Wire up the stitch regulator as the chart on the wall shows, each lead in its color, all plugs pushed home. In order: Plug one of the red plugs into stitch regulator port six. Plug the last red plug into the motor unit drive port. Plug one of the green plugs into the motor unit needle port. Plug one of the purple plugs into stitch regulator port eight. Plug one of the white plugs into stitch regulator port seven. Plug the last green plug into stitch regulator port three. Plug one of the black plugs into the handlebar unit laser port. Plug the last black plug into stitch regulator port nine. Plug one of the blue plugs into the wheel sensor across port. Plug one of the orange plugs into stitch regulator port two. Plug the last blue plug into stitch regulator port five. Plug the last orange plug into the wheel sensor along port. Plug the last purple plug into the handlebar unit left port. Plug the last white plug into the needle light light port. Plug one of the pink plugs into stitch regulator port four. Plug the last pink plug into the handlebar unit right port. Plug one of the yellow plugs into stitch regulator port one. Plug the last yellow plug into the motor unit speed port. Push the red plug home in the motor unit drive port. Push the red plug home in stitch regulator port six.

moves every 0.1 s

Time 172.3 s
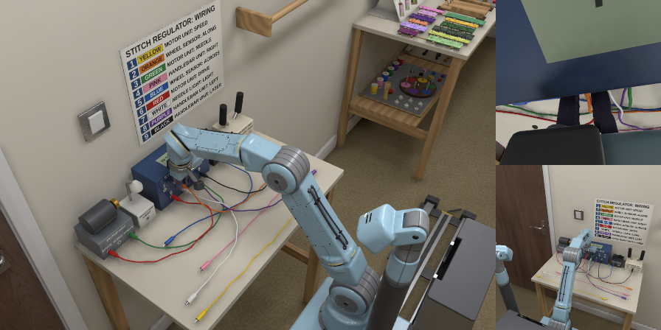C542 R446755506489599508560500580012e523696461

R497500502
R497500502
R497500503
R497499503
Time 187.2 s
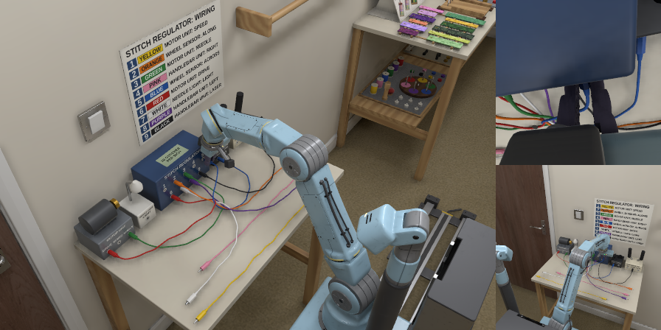C542 R466755533481597515560500580012e534694469

R496501503
R496501503500500500500
R495501504
R495501504
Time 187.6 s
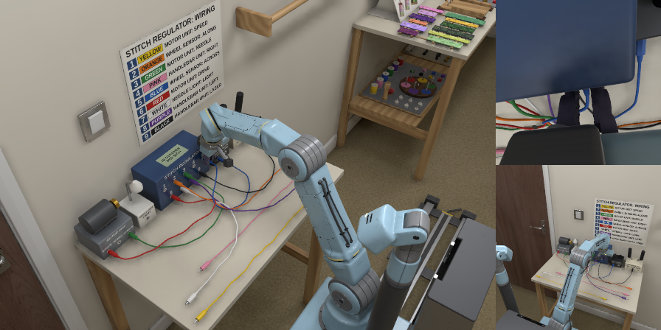C542 R465755534481597514561500580012e533695470

R495501504
hold
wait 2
R499501502
R500501501
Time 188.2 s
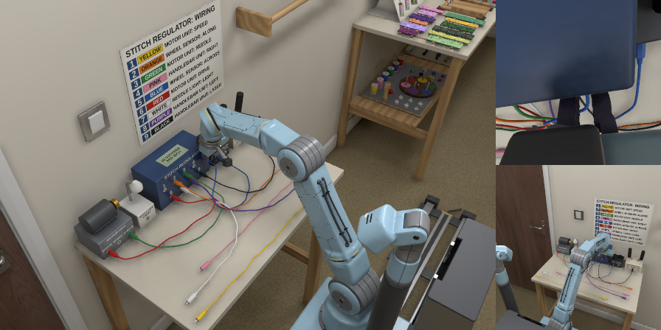C542 R465755534481597514561500580012e533695470

R501501500
R502501499
hold
hold
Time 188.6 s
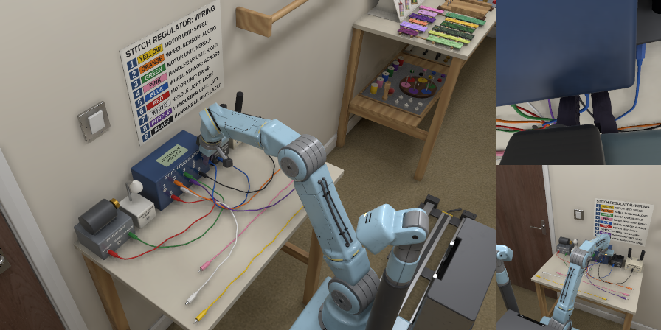C542 R465755534480597515560500580012e533694470

hold
R501500499499500499514
R500500498499500499508
hold
hold
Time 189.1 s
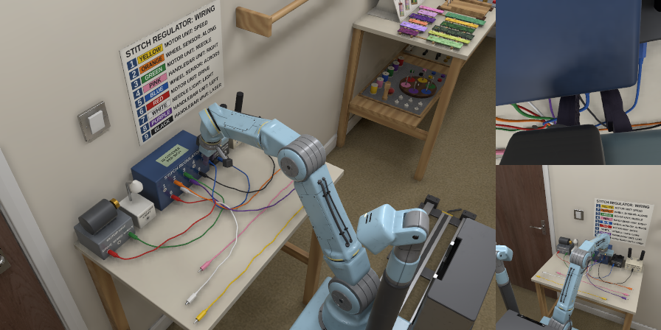C542 R465755533481597515560500580020e533695470

hold
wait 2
R501497500
R502492499
R504485498
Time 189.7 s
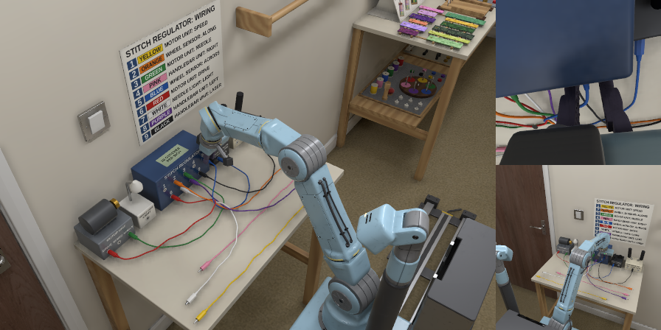C542 R466753533481597514560500580020e533694470

R506481497500501500500
R513480497500504501500
R519482498501508501500
R523487503501513500500
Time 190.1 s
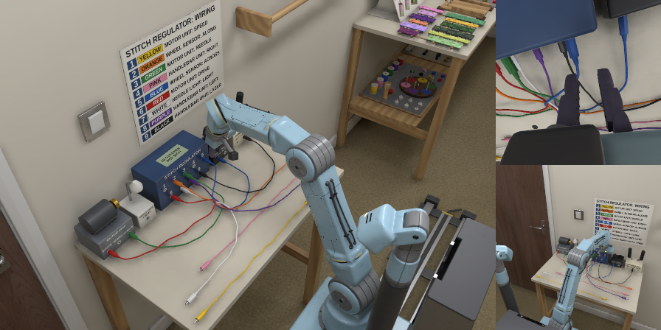C542 R472745532481597517567500574020e538691466

R524493508500516500500
R525496511500517501500
R526497511500517501500
R525498510501517500500
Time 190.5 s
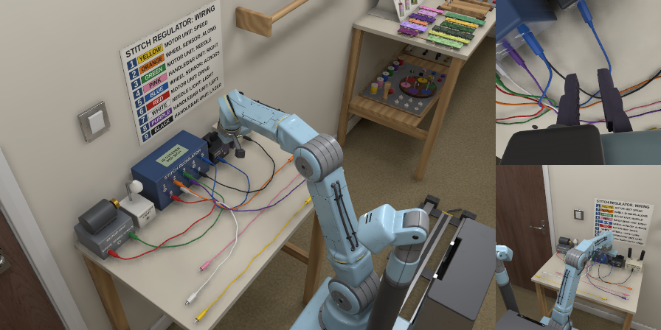C542 R483743536485597522584501555020e542688463

R527500511501518500500
R527501510500517500500
R528503510500517500500
R527504509501517500500
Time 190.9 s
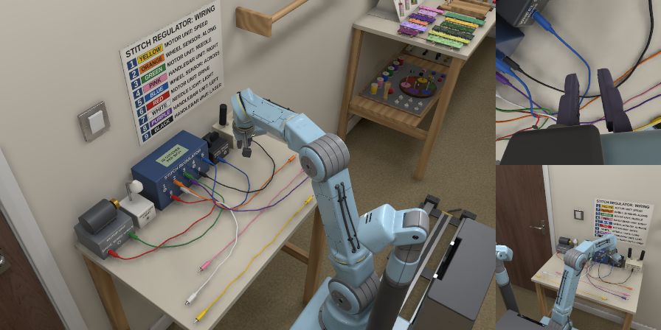C542 R495744541491596525595500530020e545686461

R526504509501517500500
R527504509501517500500
R527505510501517500500
R525505510501517500500
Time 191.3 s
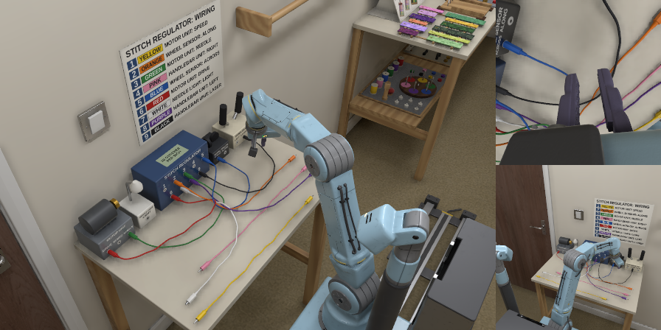C542 R507746544498596528600501505020e548685460

R524506510501517499500
R525507509501518499500
R525508508500518500500
R524509509500517500500
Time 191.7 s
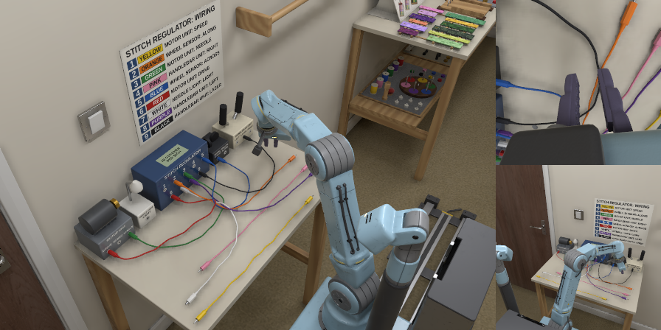C542 R517748548505596529598500481020e548685460

R522510509501517500500
R521513509501517500500
R521514508501517499500
R519515507500516499500
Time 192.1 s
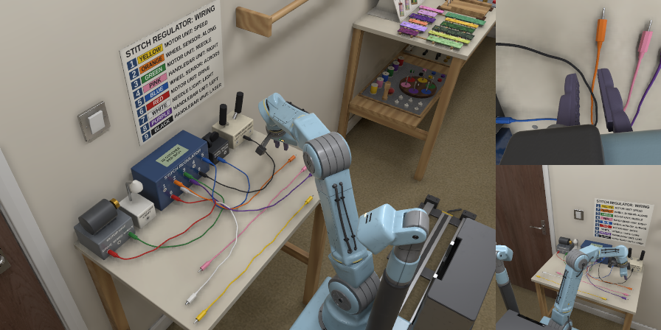C542 R527754552514595527589500454020e547686463

R515515505500514500500
R513514505500511500500
R510510504501509500500
R507507503501507499500
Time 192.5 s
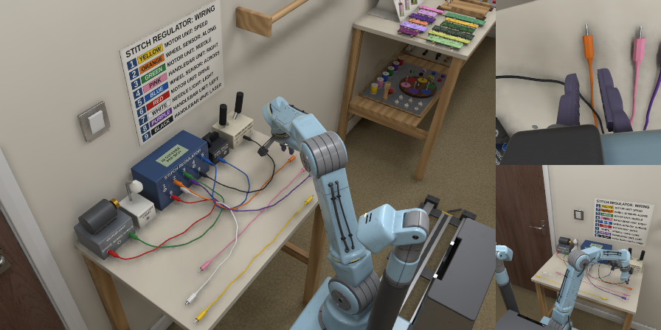C542 R533760554518595525580501440020e546688465

R505505502500504499500
hold
hold
hold
hold
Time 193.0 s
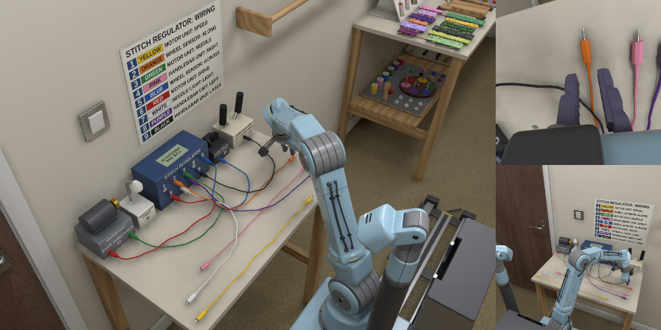C542 R533761554519595524579500438020e545688466

R500502500
R501504501500501500500
R501505501
R501505501
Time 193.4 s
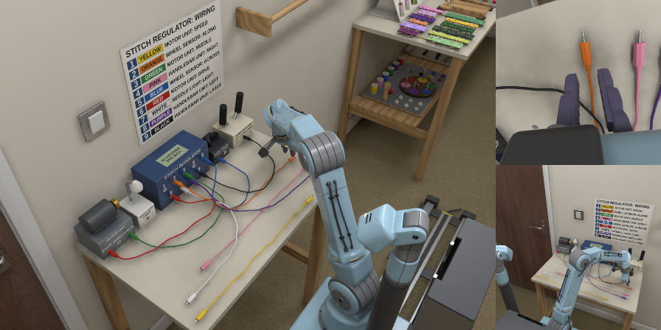C542 R534762554520595524578500438020e545689467

R501505501
R501505501
R502505501500501500500
R502505501
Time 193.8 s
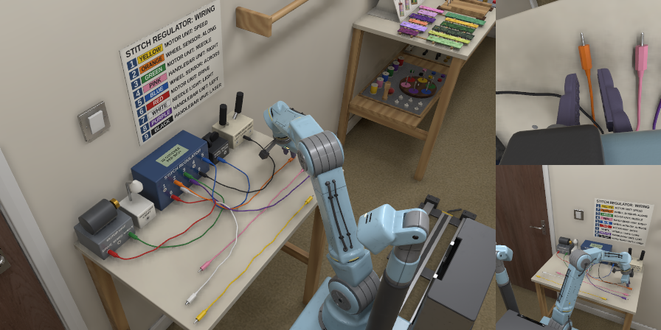C542 R534765555520595524578500437020e544689468

R501506501
R501506501
R501506501
R502505501500501500500
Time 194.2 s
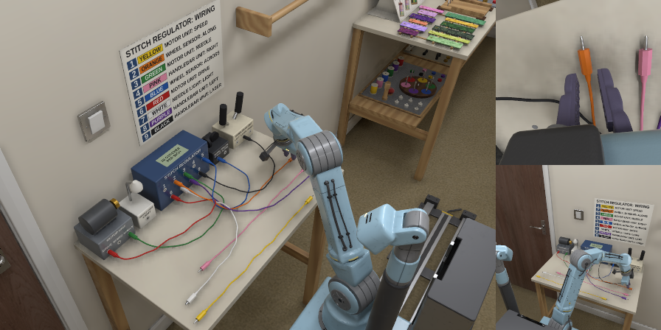C542 R535767555520595524577500437020e544690468

R502505501
R502505502
R502505502
R501505501
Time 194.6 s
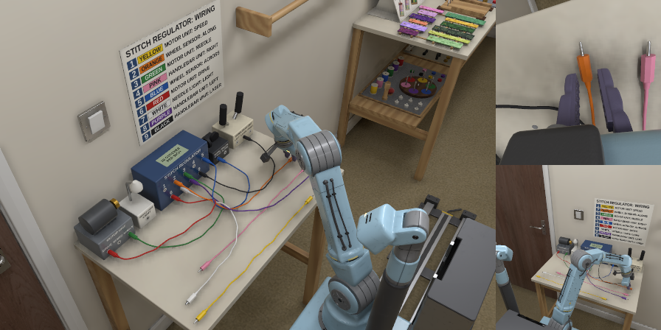C542 R536769556520595524577500436020e543690470

R501505501500501501500
R501505501
R501505501
R501504500
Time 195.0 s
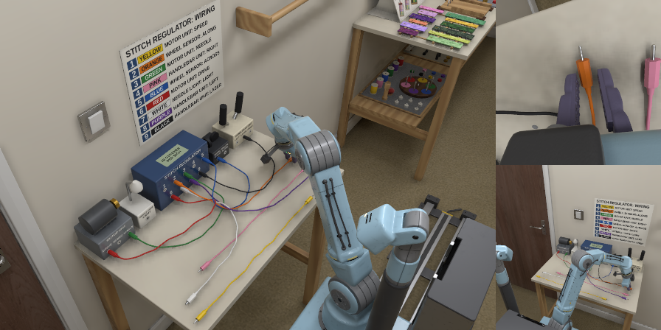C542 R536771556519595524577500436020e543691471

R501503500
R501502500
hold
hold
R500500501500500500480
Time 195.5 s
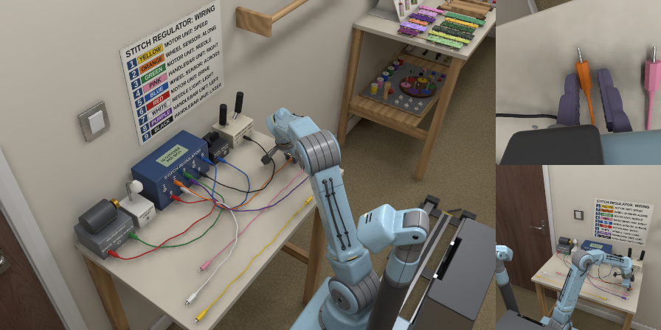C542 R537772556519595524576500436020e543691471

hold
R500500500
hold
hold
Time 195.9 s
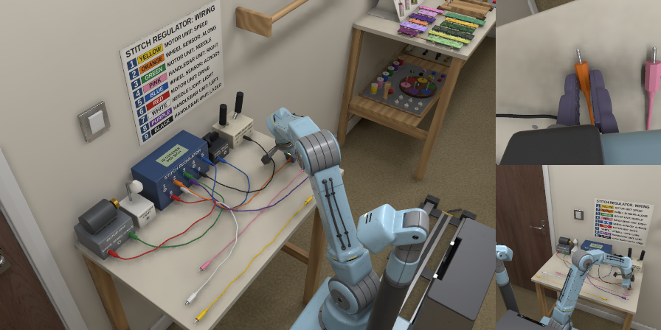C542 R537772556520595524576500436012e543691471

hold
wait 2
R500497500
R500493500500499500500
R500487499500498500500
